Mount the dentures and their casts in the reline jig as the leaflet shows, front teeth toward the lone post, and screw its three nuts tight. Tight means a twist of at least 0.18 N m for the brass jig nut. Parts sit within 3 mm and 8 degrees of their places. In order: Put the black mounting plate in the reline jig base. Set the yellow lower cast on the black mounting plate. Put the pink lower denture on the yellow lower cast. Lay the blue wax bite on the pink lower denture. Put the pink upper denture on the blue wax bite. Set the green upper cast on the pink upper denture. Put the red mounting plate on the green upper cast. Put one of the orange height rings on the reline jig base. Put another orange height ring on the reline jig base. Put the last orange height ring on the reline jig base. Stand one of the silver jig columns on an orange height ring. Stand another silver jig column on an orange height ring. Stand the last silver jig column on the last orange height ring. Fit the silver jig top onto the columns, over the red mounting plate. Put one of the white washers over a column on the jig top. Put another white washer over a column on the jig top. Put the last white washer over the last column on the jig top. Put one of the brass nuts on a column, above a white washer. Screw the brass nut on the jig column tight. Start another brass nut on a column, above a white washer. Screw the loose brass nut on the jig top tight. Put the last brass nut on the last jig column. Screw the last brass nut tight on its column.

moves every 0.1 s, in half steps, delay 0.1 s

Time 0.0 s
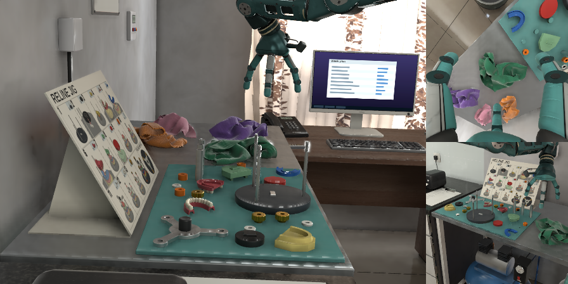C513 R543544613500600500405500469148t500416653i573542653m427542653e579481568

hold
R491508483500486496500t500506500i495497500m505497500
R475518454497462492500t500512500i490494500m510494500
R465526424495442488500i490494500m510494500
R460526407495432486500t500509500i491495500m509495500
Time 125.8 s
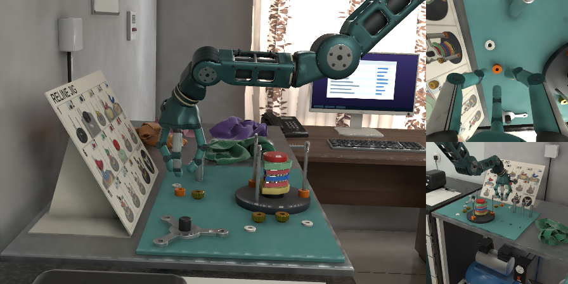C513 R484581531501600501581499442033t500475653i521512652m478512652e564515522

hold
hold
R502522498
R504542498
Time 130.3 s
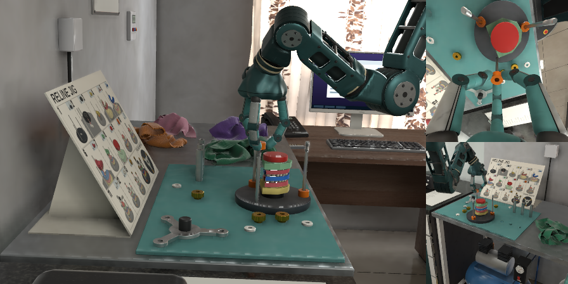C513 R526559509500600500559500419018t500482652i516509652m486508652e592531514

R500552502i493494496m508493496
R500566502i493494496m508493496
R500570500t500508497i492494496m508493495
R500570502t500509496i491493495m510492494
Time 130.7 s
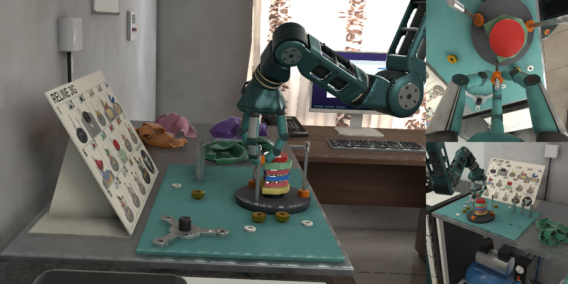C513 R526568509501600500559500419018t500482652i515509652m486508652e595532515

R500564502t500510495i490493494m511491493
R500544502t500511495i489492494m512491493
R500526502i489492494m512491493
R500512502i489492494m511491493
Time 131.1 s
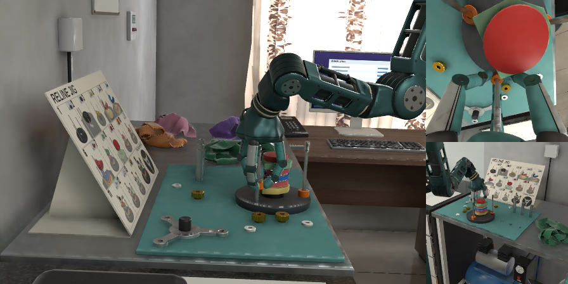C513 R526581509501600500559500419017t500482652i515509652m486508652e598533516

Ri489492494m511491493
Ri489492494m511491493
Ri490492494m511491493
Rt500508496i492494495m509493495
R500500502500502500500t500503499i497498499m503497499
Rt500499500i501500500m499500500
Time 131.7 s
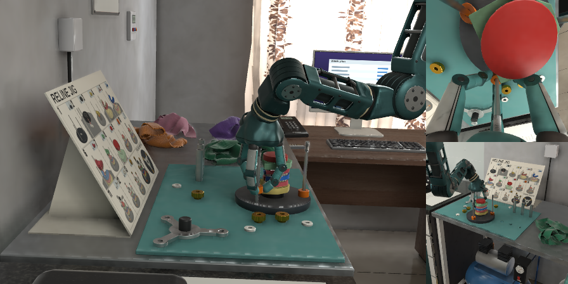C513 R526582509500600500559500419018t500482652i515509652m486508652e599533516

R500500502500502500500t500499500i501501500m499501500
Rt500498500i502501500m499501500
R500500500t500498500i502501500m498501500
R500496500t500495500i505503500m494503500
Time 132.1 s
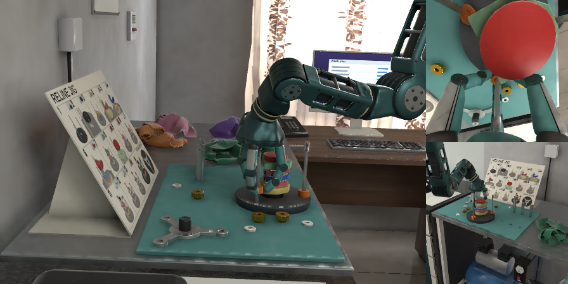C513 R526582510500600500558500418022t500480652i517510652m484509653e599533516

R500476500500506500500m494504499
R498452500500510500500i503502500m495503500
R498442498500508500500t500498500m498501500
R500440498
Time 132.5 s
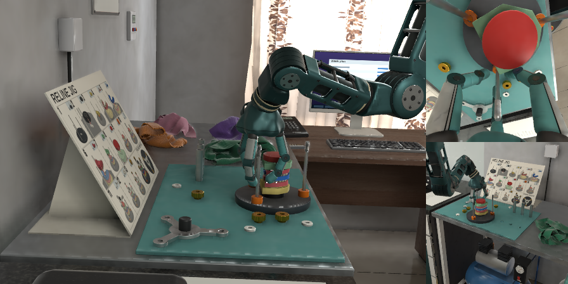C513 R526576510500600500554500416033t500476652i522512652m478513652e597533515

R500438498
R500434500
R498420504500494500500
R492412512500488500500
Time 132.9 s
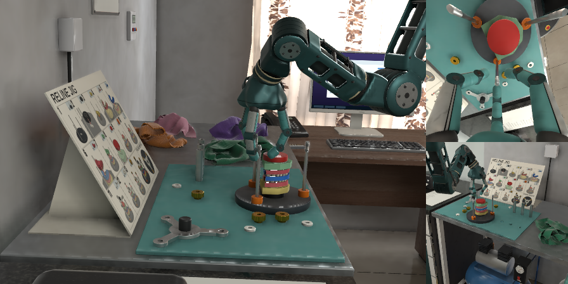C513 R526561509500600500554500416034t500475652i522512652m478513652e593532514

R475438538500486498500
R457472569500488498500
R445500585
R441514589500498500500
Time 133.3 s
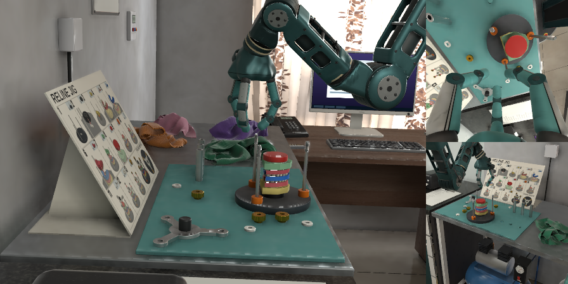C513 R520550520501600500561500421034t500475652i522512652m478513652e586529515

R441520589500498502500
R441520587500496502500
R441518587502494502500
R443520589502494502500
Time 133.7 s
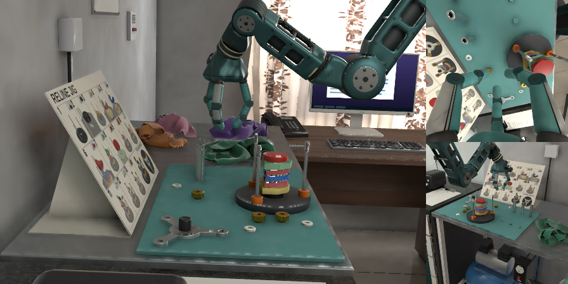C513 R507554539501600500563499422034t500475652i522512652m478513652e578525523

R447530585500494502500
R451544577500494502500
R467558552500494502500
R484560526
